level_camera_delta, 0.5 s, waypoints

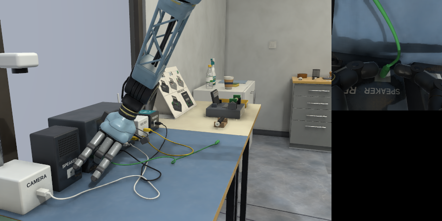R -215 349 871, -51 86 4, -16 -5 -99, 24, tips 0 -25 157, 30 125 157, 0 22 160, -30 125 157. Camera 382, 0 21 98, 100 1 0

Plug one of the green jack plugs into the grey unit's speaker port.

R505490501500500500502t500498500i500500500m500500500r500500500
